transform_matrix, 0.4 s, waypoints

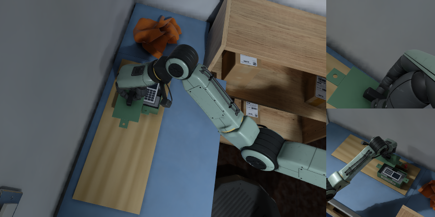R 785 233 976, 0 0 -100, 81 59 0, 1, tips 19 42 148, 21 71 150, 8 53 76, -13 51 68. Camera 518 455 1684, 21 -36 -91, -65 -74 14
matrix: -0.591 0.806 0.002 0.785 0.806 0.591 0.005 0.233 0.003 0.004 -1.000 0.976; gripper: 0.001; thumb: 0.019 0.042 0.148; index: 0.021 0.071 0.150; middle: 0.008 0.053 0.076; ring: -0.013 0.051 0.068

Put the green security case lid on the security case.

matrix: -0.591 0.807 -0.001 0.785 0.807 0.591 0.004 0.171 0.004 0.001 -1.000 0.977; thumb: 0.022 0.064 0.140; index: 0.025 0.048 0.141
